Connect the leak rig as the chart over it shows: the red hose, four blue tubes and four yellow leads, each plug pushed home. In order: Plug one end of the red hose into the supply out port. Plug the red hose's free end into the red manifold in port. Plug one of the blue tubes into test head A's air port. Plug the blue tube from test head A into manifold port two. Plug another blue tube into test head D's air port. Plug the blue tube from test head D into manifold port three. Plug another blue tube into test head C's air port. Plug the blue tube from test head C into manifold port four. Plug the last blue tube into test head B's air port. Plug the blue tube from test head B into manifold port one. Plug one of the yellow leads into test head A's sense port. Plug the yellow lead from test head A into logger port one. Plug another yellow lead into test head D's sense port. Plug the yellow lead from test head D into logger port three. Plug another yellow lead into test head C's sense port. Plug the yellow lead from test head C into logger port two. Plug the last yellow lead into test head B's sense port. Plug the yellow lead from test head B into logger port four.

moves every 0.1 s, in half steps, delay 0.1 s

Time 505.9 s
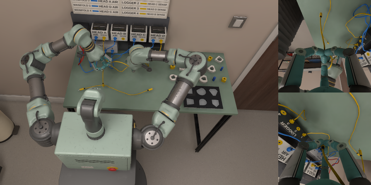C558 R502750453491591541414514451004t500489646i504502645m488508646e569680401 L465730436543590498464519591000t500507634i507496634m493495634e381709418

R518456538531480471500 L522506518492480501500
R520464536531482471500 L524506518492482501500
R520476534531480471500 L526506517492482499500
R519484532531480471500t501510495i492497495m511490493 L526506517492482499500
R519492528531480471500 L528506517492482499500
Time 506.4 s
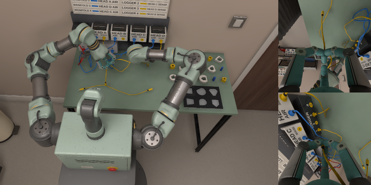C558 R506741463503579561429544445004t500489646i504502645m488508646e567677400 L469732441542591499451524584000t500507634i507496634m493495634e386710420

R519498526531480471500 L530506515492482501500
R519502524533480471500 L532506515492482501500
R521502524533480471500 L532506515492480501500
R521504524531480471500 L532506517492482501500
R523502524531480471500 L532506519494482501500
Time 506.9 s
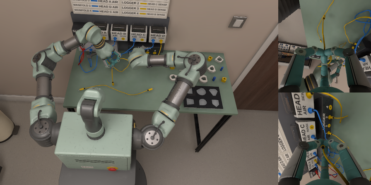C558 R511740471508559580453573451004t500489646i504502645m488508646e569682402 L476734445543591498439530574000t500507634i507496634m493495634e393711422

R521506528531480471500 L530504517494482499500
R519506530529482473500 L528504515492480499500
R514510537528482475500 L523502510492480499500
R508512543526484477500e507530507 L519500504492482501500e529510505
R501518554522486480500t501510495i493497496e492536517 L510498501492482501500
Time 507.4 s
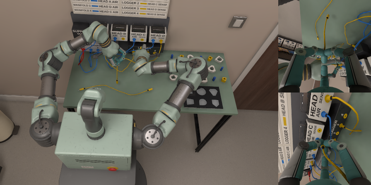C558 R515741478505538592476590464004t500489646i504502645m488508646e573691402 L483736449543590499429534562000t500507634i507495634m493495634e400711423

R494524563518488482500e480538524 L504498498492482501500
R493522551513492489500e480534522 L498498498494486501500
R495512529507496493500 L498498496
Rt500509495i490494493m512492493
hold
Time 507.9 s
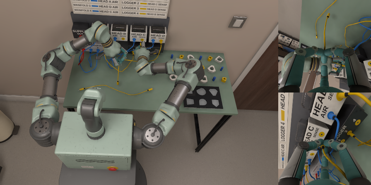C558 R515746490502526596490596474004t500489646i504502645m488508646e571697406 L485736450542591499423537552000t500507634i507495634m493495634e402713424

hold
hold
hold
hold
hold
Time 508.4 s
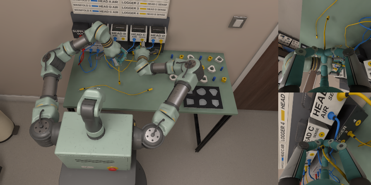C558 R515746490502526596490596474003t500490645i503502645m488509645e571698406 L485736449542591499423537552000t500507634i507495634m493495634e403713424

R498496496
hold
hold
hold
hold
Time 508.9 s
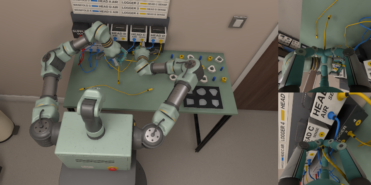C558 R515746490502526596490596474003t500490645i503501644m488509645e571698406 L485736449542591499423537552000t500507634i507495634m493495634e402713424

hold
hold
hold
hold
hold
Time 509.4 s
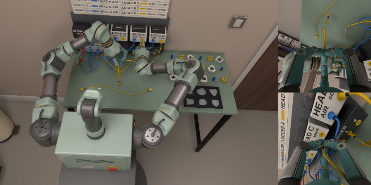C558 R515746490502526596490596474003t500490645i503501644m488509645e571698406 L485736449542591499423537552000t500507634i507495634m493495634e402713424

hold
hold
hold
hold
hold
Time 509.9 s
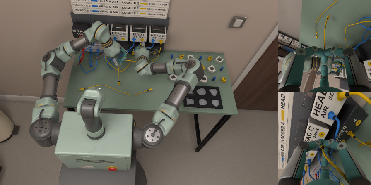C558 R515746490502526596490596474003t500490645i503501644m488509645e571698406 L485736449542591499423537552000t500507634i507495634m493495634e402713424

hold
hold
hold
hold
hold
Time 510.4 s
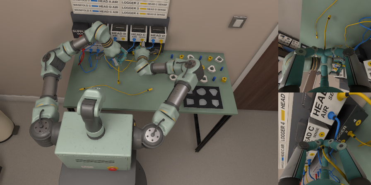C558 R515746490502526596490596474003t500490645i503501644m488509645e571698406 L485736449542591499423537552000t500507634i507495634m493495634e402713424

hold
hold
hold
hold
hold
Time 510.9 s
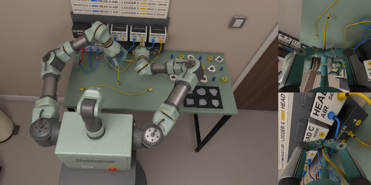C558 R515746490502526596490596474003t500490645i503501644m488509645e571698406 L485736449542591499423537552000t500507634i507495634m493495634e402713424

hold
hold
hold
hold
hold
